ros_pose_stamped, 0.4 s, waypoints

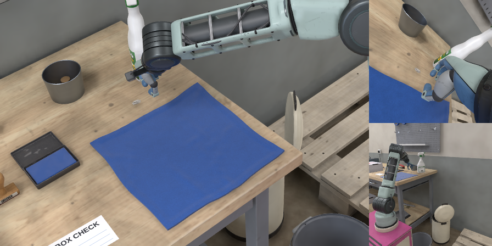R 895 262 958, -2 -1 -100, 98 -18 -2, 12, tips 14 21 90, 15 56 90, 5 37 62, -9 34 55, -18 33 49. Camera -64 780 1852, 62 -39 -68, -61 -79 -10
pose: {position: {x: 0.8951, y: 0.2616, z: 0.9576}, orientation: {x: -0.767, y: -0.642, z: 0.011, w: 0.004}}
gripper: {position: 0.0123}
thumb: {thumb_x: 0.0140, thumb_y: 0.0213, thumb_z: 0.0896}
index: {index_x: 0.0146, index_y: 0.0556, index_z: 0.0903}
middle: {middle_x: 0.0053, middle_y: 0.0366, middle_z: 0.0615}
ring: {ring_x: -0.0085, ring_y: 0.0342, ring_z: 0.0550}
little: {little_x: -0.0175, little_y: 0.0332, little_z: 0.0494}

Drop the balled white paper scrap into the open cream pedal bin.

pose: {position: {x: 0.9242, y: 0.2699, z: 0.9390}, orientation: {x: -0.772, y: -0.635, z: 0.003, w: 0.002}}
gripper: {position: 0.0143}
thumb: {thumb_x: 0.0140, thumb_y: 0.0203, thumb_z: 0.0906}
index: {index_x: 0.0137, index_y: 0.0580, index_z: 0.0914}
middle: {middle_x: 0.0054, middle_y: 0.0367, middle_z: 0.0621}
ring: {ring_x: -0.0086, ring_y: 0.0345, ring_z: 0.0554}
little: {little_x: -0.0172, little_y: 0.0331, little_z: 0.0497}
